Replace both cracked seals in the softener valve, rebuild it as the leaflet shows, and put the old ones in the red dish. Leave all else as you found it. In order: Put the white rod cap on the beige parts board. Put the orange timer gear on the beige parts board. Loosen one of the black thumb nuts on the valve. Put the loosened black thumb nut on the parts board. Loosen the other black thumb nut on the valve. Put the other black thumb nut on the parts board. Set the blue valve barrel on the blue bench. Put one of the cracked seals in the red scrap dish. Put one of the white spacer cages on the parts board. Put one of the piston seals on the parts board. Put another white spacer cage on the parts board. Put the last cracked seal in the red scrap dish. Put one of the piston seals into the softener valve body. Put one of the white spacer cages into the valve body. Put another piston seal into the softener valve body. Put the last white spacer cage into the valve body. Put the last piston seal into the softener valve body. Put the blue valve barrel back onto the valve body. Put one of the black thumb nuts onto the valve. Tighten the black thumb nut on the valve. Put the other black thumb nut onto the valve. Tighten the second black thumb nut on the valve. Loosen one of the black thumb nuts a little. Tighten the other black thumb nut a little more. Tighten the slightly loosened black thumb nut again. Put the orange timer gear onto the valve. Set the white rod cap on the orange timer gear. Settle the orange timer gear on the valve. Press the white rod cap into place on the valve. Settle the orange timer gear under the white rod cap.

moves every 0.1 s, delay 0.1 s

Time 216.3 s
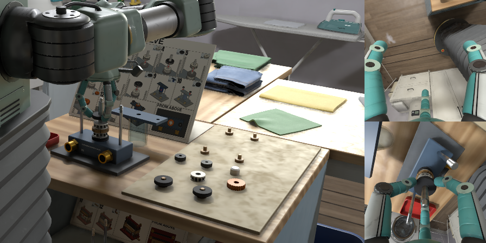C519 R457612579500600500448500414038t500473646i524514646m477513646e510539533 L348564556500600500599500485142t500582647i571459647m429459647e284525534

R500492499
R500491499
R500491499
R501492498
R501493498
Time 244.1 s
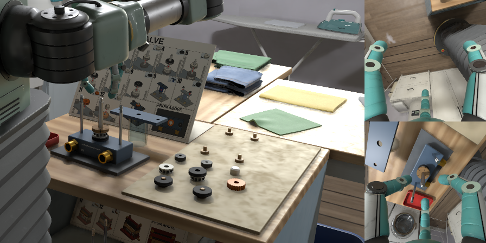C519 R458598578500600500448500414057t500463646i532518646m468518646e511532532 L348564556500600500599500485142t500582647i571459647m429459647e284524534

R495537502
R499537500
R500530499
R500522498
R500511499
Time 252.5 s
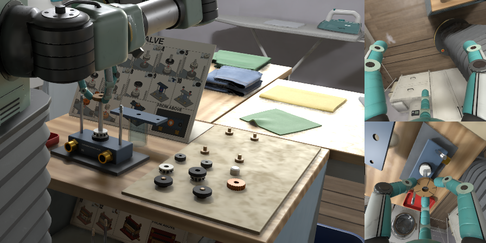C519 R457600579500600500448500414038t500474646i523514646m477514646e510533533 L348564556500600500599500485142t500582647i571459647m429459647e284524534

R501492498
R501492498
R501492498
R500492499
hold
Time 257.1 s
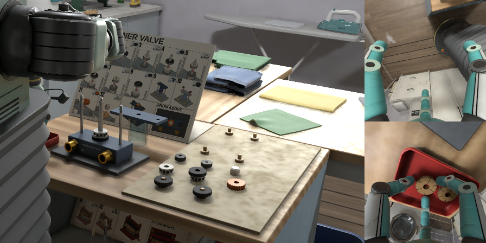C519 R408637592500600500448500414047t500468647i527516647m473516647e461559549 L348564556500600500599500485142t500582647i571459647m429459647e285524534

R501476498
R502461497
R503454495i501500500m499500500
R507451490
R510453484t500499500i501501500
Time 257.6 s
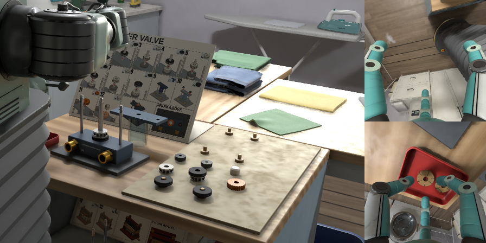C519 R409624592500600501448500414048t500468647i528516647m472516647e465549549 L348564556500600500599500485142t500582647i571459647m429459647e285524534

R515459475
R519464468t500498500i501501500m498501500
R522468463
R524469462t500498500i502501500
R527472462
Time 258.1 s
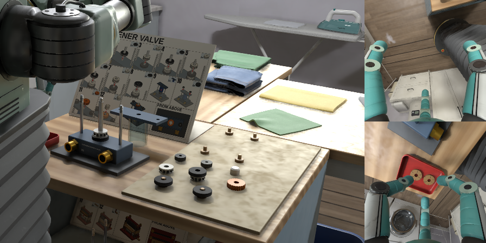C519 R417607580500600501448501414052t500466647i529517647m471517647e481537547 L348564556500600500599500485142t500582647i571459647m429459647e285524534

R529475464m499501500
R534481467
R538486469t500499500i501500500
R543491471
R545495473m499500500
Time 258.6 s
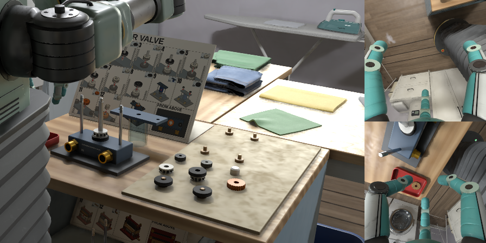C519 R432598566500600501448501414055t500465647i531518647m470518647e499531539 L348564556500600500599500485142t500582647i571459647m429459647e284524534

R547498473
R547499473t500499500
R548500472
R548500473
R548502473
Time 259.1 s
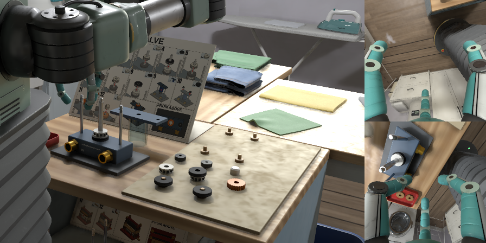C519 R453597555500600501448500414056t500464647i531518647m469518647e520531524 L348564556500600500599500485142t500582647i571459647m429459647e284524534

R548504474i501501500m499501500
R546508474
R545512476
R543518479
R543523482
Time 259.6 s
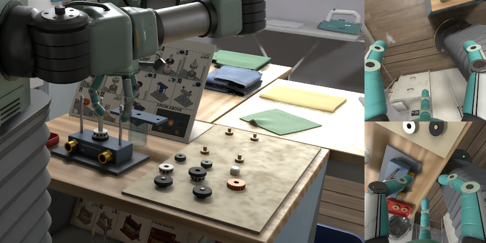C519 R473600546500600500448500414058t500463647i532518647m468518647e533534509 L348564556500600500599500485142t500582647i571459647m429459647e284524534

R541528484
R540531485
R539533486
R536534487
R527535490
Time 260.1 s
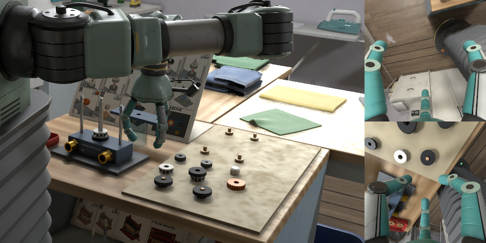C519 R492613540500600500448500414058t500463647i532519647m468519647e543541492 L349564556500600500599500485142t500582647i571459647m429459647e284524534

R516534494
R506529498
R501522500
R499512500
hold
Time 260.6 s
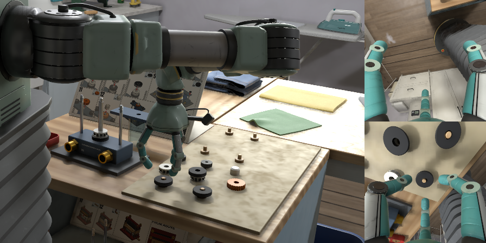C519 R500629538500600500448500414058t500463647i532519647m468519647e544548488 L349564556500600500599500485142t500582647i571459647m429459647e284524534

hold
hold
hold
hold
R499498500
R498498500
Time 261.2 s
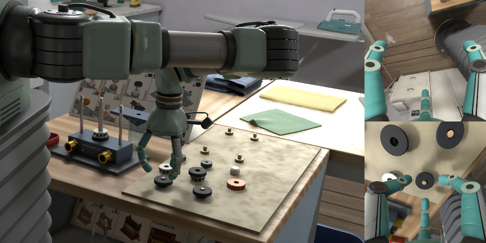C519 R500629538500600500448500414058t500463647i532519647m468519647e544548488 L349564556500600500599500485142t500582647i571459647m429459647e284524534

hold
hold
hold
R500503499
R500509500m501500500
R499515500
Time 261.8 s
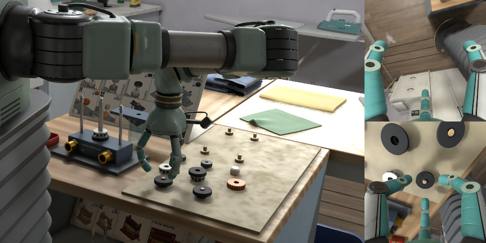C519 R499630538500600500448500414058t500463647i532519647m468519647e544549488 L349564556500600500599500485142t500582647i571459647m429459647e284524534

R498518499e497505509
R499515499
R500510499
hold
hold
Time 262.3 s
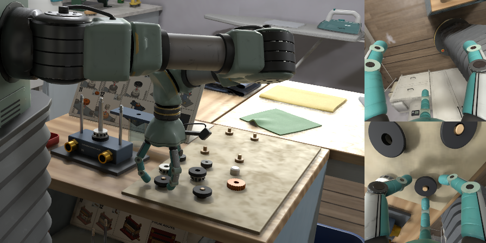C519 R499637538500600500448500414057t500463647i532519647m469519647e543551490 L349564556500600500599500485142t500582647i571459647m429459647e285525534

hold
R499499499t500505500i496498500m504497500
Rt500506500i495497500m505497500
Rt500506500m505497500
Rt500506500i495497500m505497500
Rt500506500i495497500m505497500
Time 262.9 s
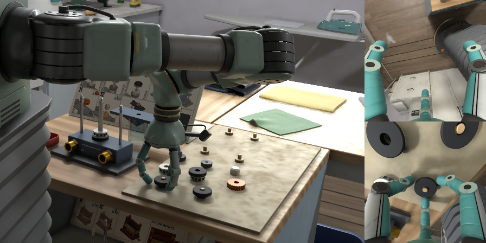C519 R499637538500600500448500414046t500470647i527516647m474516647e543551490 L349564556500600500599500485142t500582647i571459647m429459647e285525534

Rt500506500i495497500m505497500
Rt500501500i500499500m505497500
Rt500505498i494496498m505497498
Rt500509496i489493495m510494495
Ri488493495
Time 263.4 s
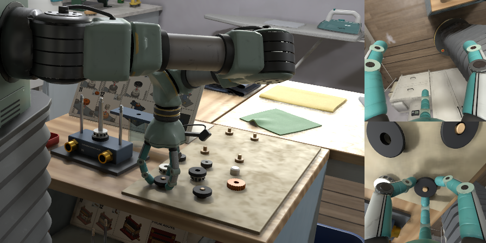C519 R499637538500600500448500414038t500474647i525514647m477513647e543551490 L349564556500600500599500485142t500582647i571459647m429459647e285525534

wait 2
R500498499
R499497499
R499495500
R499494500
R500494500
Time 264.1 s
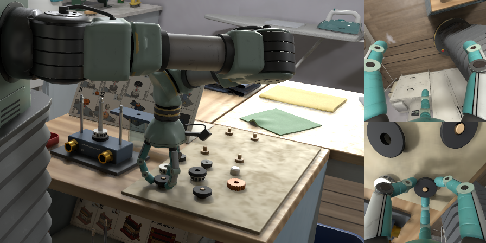C519 R499636539500600500448500414038t500474647i525514647m477513647e543551490 L349564556500600500599500485142t500582647i571459647m429459647e285525534

R500493499
R499493498
R499493498
R499494498
R500494499
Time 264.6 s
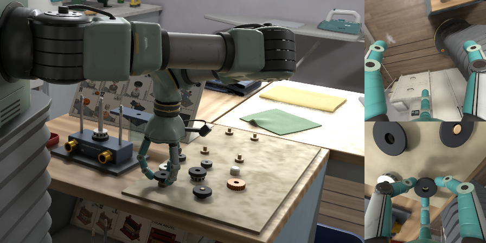C519 R499634538500600500448500414038t500474647i525514647m477513647e544550490 L349564556500600500599500485142t500582647i571459647m429459647e285525534

R500494499
hold
hold
hold
R500490500
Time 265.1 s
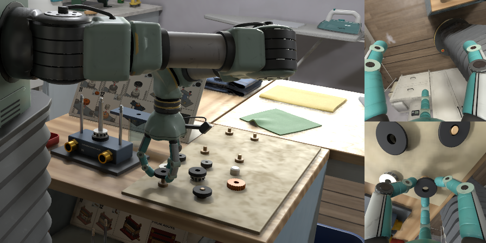C519 R499632538500600500448500414038t500474647i525514647m477513647e544549489 L349564556500600500599500485142t500582647i571459647m429459647e285525534

R500480500
R498467502
R495461504
R491458511
R488459517
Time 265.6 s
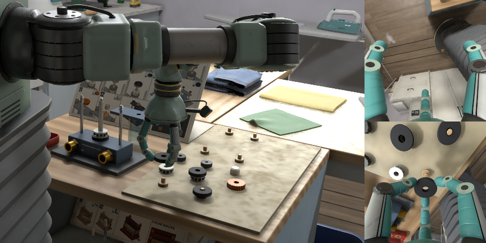C519 R498619540500600500448500414038t500474647i524514647m477513646e544544489 L349564556500600500599500485142t500582647i571459647m429459647e285525534

R485460521
R483462523
R482463524
R483464525
R481467525
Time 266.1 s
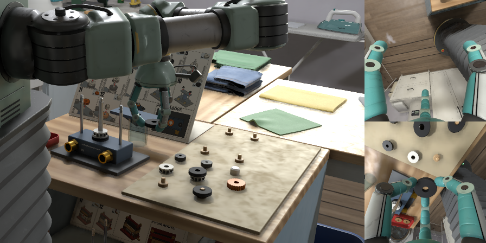C519 R490602551500600500448500414038t500474647i524514647m477513646e539536500 L349564556500600500599500485142t500582647i571459647m429459647e285525534

R479472526
R476479527
R473485528
R470490528e474490536
R467494528
